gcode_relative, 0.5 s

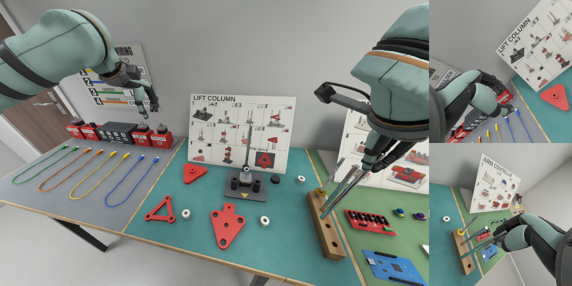R 430 -207 260, 0 0 -100, 46 -89 0, 0, tips 14 38 103, 21 52 106, 6 46 105. L 532 304 292, 0 0 -100, -100 -7 0, 33, tips 13 -17 105, 20 -62 106, 5 -62 106. Base. Camera 190 21 464, 77 20 -60, 22 -97 -5

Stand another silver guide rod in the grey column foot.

T1 G91 G1 X37.8 Y66.8 Z4.1
T2 G91 G1 X0.4 Y0.4 Z-0.3
